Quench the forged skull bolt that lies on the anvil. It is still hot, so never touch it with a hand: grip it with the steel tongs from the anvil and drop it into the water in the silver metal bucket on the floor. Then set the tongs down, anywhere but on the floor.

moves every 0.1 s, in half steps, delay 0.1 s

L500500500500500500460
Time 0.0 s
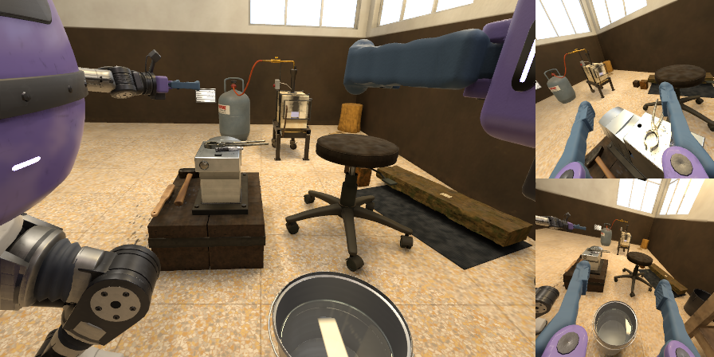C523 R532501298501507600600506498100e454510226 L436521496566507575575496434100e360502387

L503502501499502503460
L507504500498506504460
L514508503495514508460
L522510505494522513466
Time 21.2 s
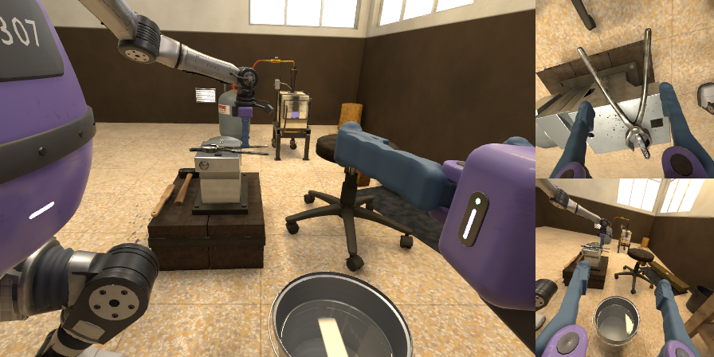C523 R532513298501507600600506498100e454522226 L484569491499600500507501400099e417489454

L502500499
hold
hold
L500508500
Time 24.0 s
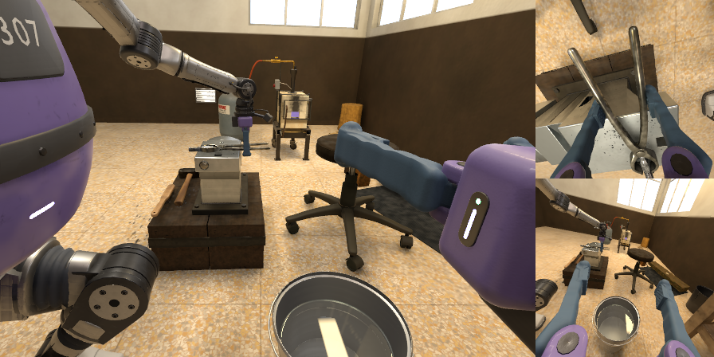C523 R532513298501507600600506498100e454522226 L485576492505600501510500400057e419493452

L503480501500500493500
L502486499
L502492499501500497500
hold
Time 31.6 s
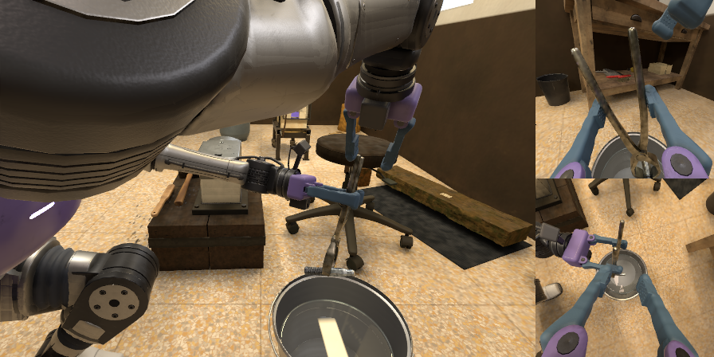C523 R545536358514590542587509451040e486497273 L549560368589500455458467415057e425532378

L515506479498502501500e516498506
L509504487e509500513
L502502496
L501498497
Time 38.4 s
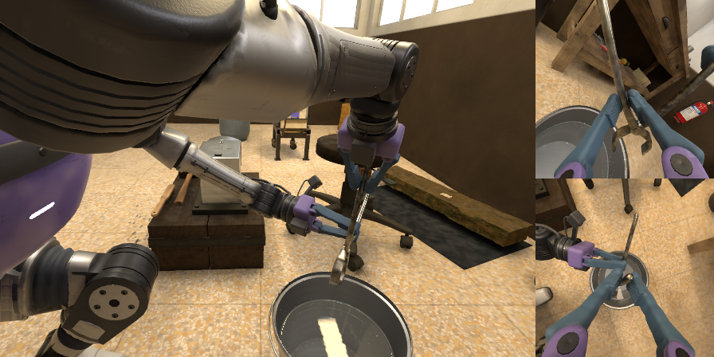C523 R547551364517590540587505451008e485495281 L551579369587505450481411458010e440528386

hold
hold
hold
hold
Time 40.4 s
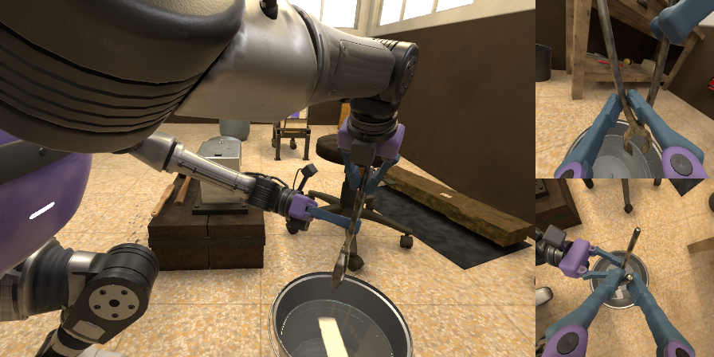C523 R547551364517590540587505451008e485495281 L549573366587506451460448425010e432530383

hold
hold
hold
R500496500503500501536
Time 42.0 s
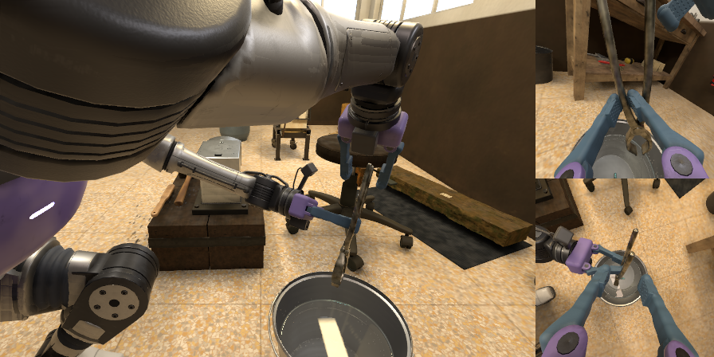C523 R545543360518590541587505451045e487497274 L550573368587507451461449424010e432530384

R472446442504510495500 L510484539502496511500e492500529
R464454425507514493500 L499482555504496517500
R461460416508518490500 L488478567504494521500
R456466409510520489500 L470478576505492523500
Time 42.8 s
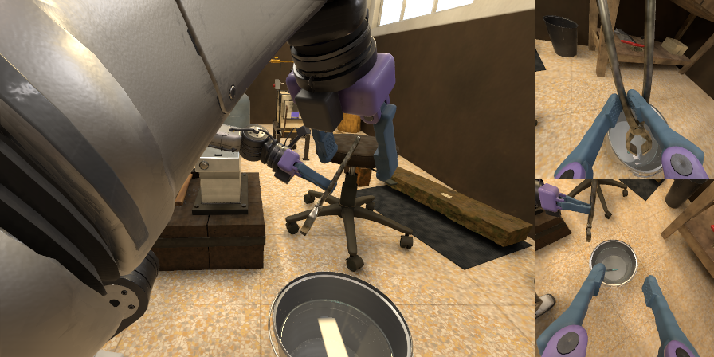C523 R528525324542579543571501430060e474512233 L538564398583540461486447416010e414524419

R467478429506516491500 L434474587505490530500
R478484450504512495500 L435474589506490532500
R487490468502508496500 L435476591506490532500
R495496484 L435476591506490532500e464452551
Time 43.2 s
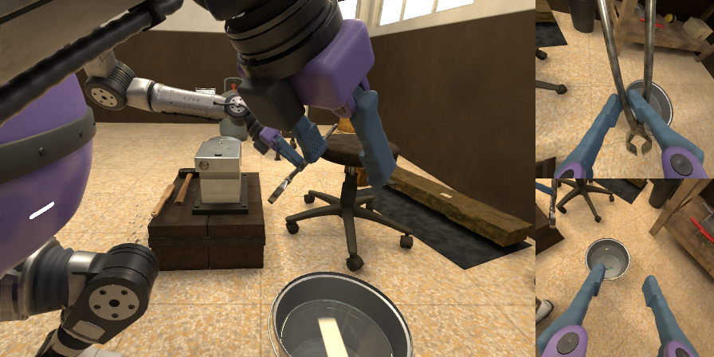C523 R522521312550575542564500423060e467513222 L523559417574561470505451413010e403513434

L435474591506490532500
L435476591506490532500
L435480591505490530500
L438488592505490530500
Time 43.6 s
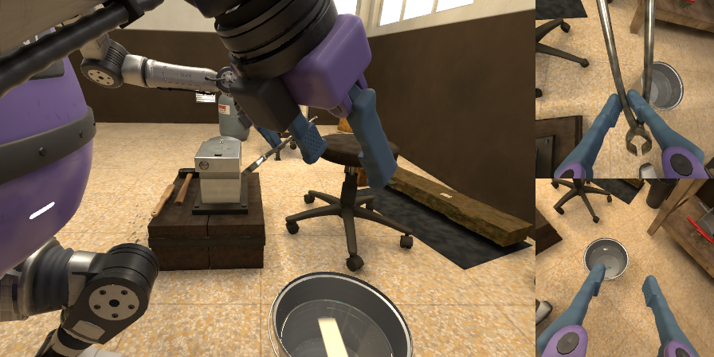C523 R522521312551575542564500423060e466513221 L509554437559578478521459411010e397501445

L442496591505492530500
L443506593506492527500
L443514593504492526500
L445518592504492526500
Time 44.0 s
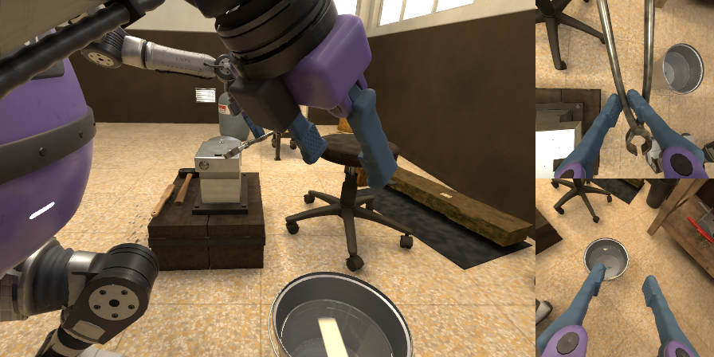C523 R522521312551575542564500423060e466513221 L496556456543589485534469411010e395491452

L448518590506492525500
L445520589506492525500
L445520589506492525500e516484511
L446518591506492525500e524488511
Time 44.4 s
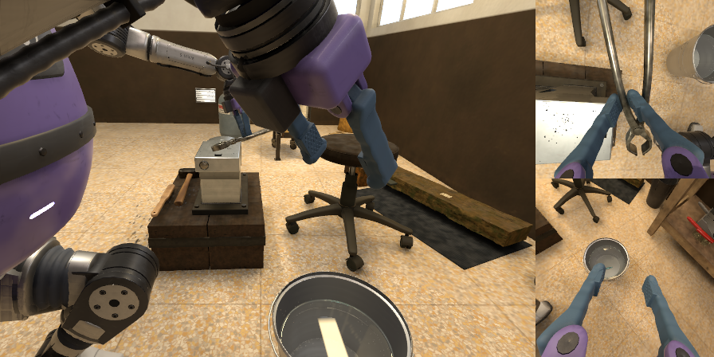C523 R522521312551575542564500423060e466513221 L484560476526596491544480412010e397485455

L445518589507492526500e528488511
L448518585506492525500
L451518583505494523500
L458518572506494520500
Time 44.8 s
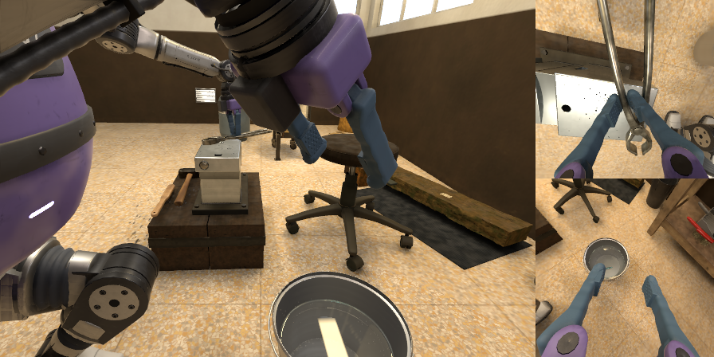C523 R522521312551575542564500423060e466513221 L474564493510599496550491414010e402484456

L467518556505494516500
L475522539503496512500
L486522523503498508500
L494522509
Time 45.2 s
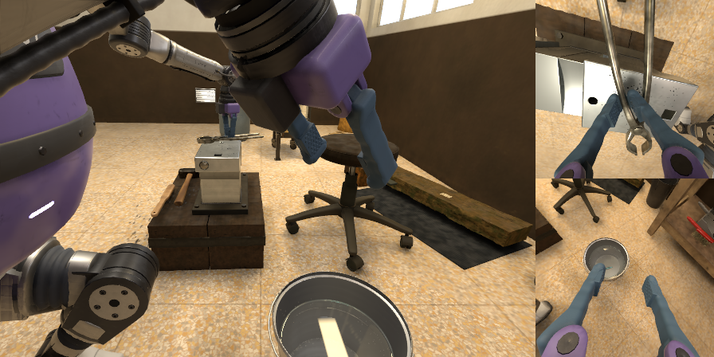C523 R522521312551575542564500423060e466513221 L467569505499600499554499416010e410486456

L498522501
L502520499
L500514500
L500508500
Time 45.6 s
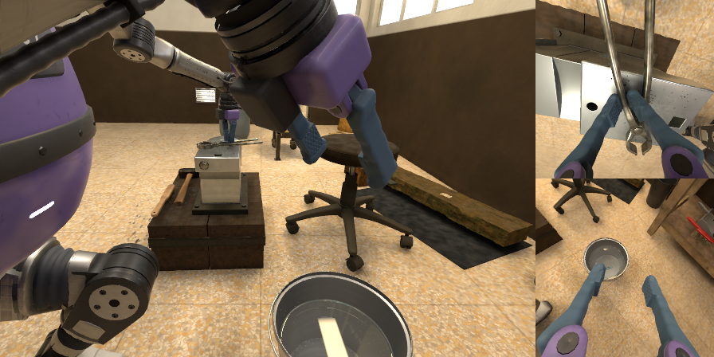C523 R522521312551575542564500423060e466513221 L467575505498600499554500416010e414489454

L500504500
hold
hold
L500502500500500500515
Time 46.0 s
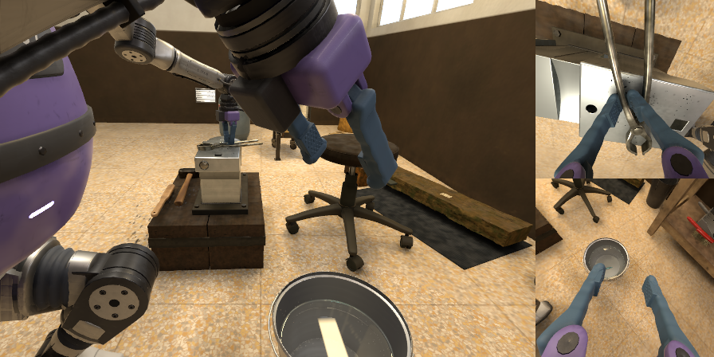C523 R522521312551575542564500423060e466513221 L467575505498600500554500416010e414490454

L500502500500500500512
hold
L501504494
hold
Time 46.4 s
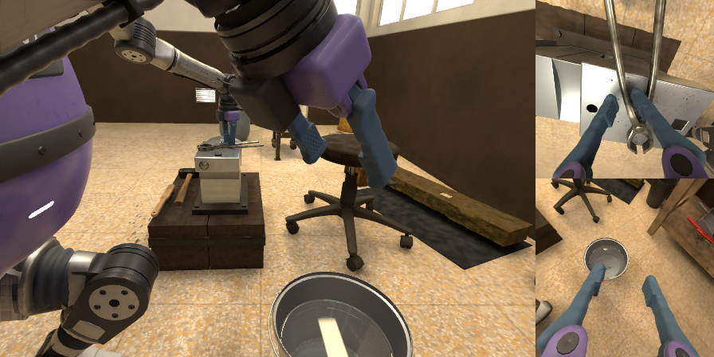C523 R522521312551575542564500423060e466513221 L467575506499600500554501416022e415490454

L499502498
L499500498
L498490501
L497478502
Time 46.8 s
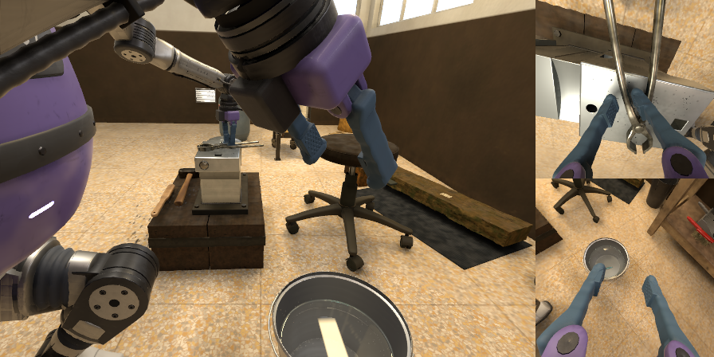C523 R522521312551575542564500423060e466513221 L467575505499600499554500416022e414490454

L498464501
L497456499502500499538
L495452492510500496500e449462516
L493452481515500493500e431460511
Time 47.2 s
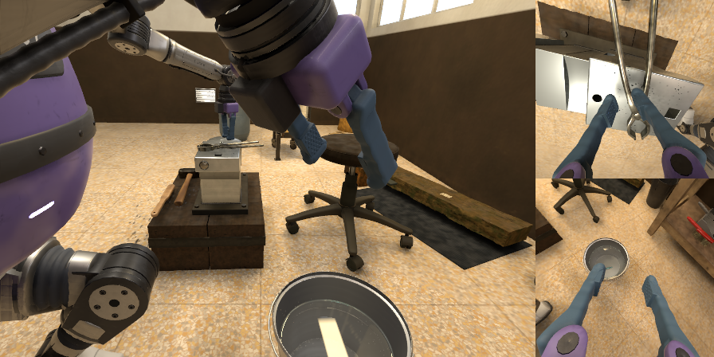C523 R522521312551575542564500423060e466513221 L466565505500600503554503416041e406483458

L490456473518502491500e426470502
L492460472521502489500e426494488
L488460470524500489500e424510477
L485454469527498487500e422512471
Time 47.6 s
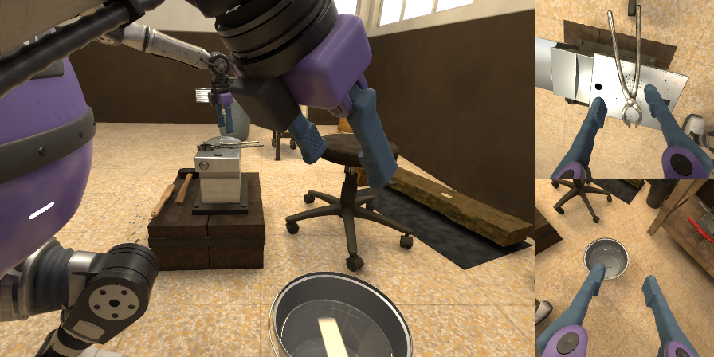C523 R522521312551575542564500423060e466513221 L465557499507598517554511416060e394479457

L485452469529500486500
L484452467529500486500
L484452467529500489500
L485454469529500489500
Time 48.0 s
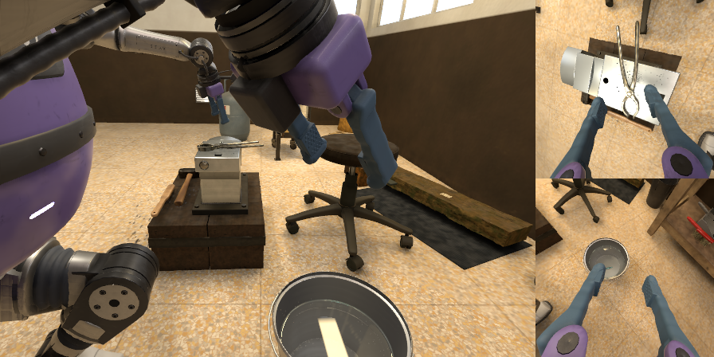C523 R522521312551575542564500423060e466513221 L461544491518590540556525421060e375482448

L486462474524500489500
L490474480516498492500e471522469
L495486489510498496500e487520480
L498494497e495510492
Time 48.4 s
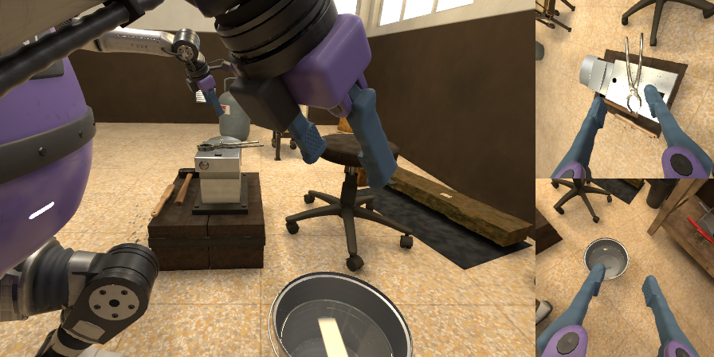C523 R522521312551575542564500423060e466513221 L459537487523582552558532425060e368486442

L498500501
hold
hold
hold
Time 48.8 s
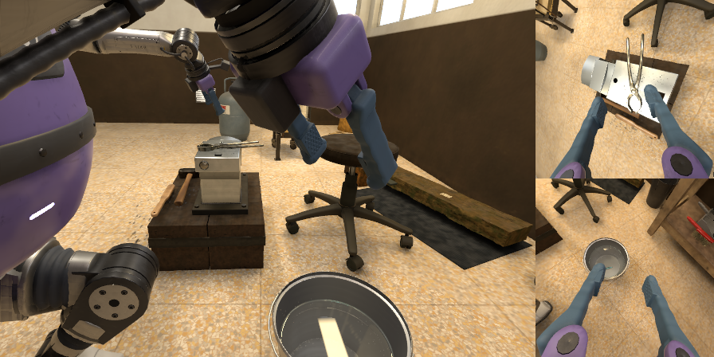C523 R522521312551575542564500423060e466513221 L459537487523582553558532425060e368486442

hold
hold
hold
hold
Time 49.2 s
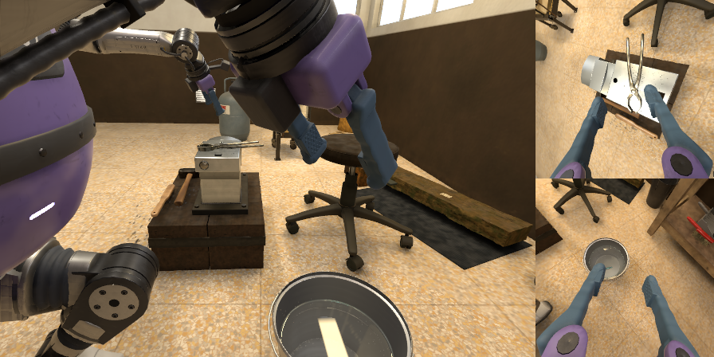C523 R522521312551575542564500423060e466513221 L459537487523582553558532425060e368486442

hold
hold
hold
hold
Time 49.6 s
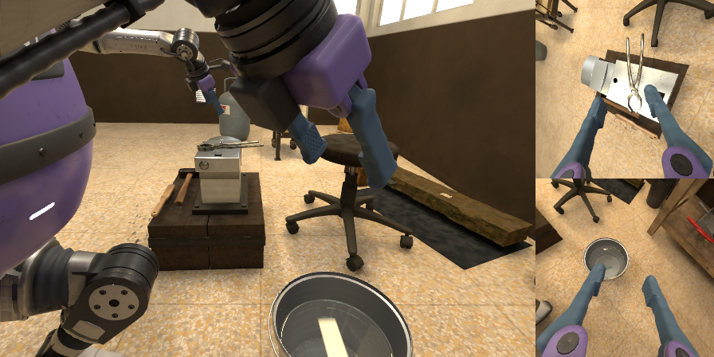C523 R522521312551575542564500423060e466513221 L459537487523582553558532425060e368486442

hold
hold
hold
hold
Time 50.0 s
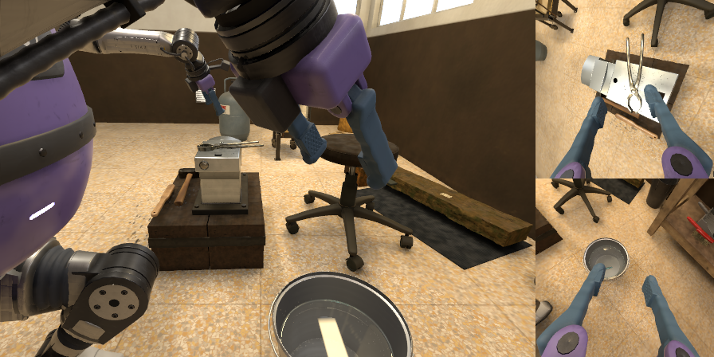C523 R522521312551575542564500423060e466513221 L459537487523582553558532425060e368486442

done
